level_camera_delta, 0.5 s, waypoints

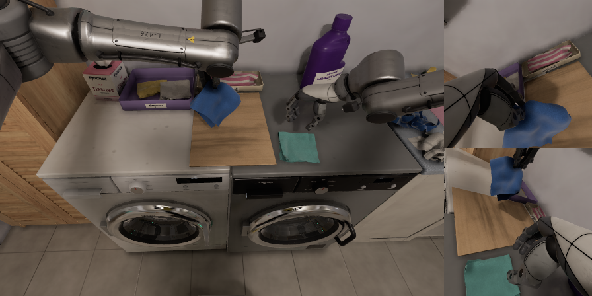R 237 438 485, -4 100 4, -72 -5 70, 39, tips 14 23 134, 25 79 135, 7 78 135, -11 79 132. L -24 347 547, 0 100 0, 35 0 -94, 0, tips 18 -47 132, 25 -61 135, 6 -63 135, -11 -59 132. Base. Head 0 49. Camera 551, 0 76 66, 100 0 0

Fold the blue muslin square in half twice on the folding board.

R500500500500500500500t500499500i500500500m500500500r500501500 L496502504510506519500t501486494i498511496m500505498r500500500 B499500500
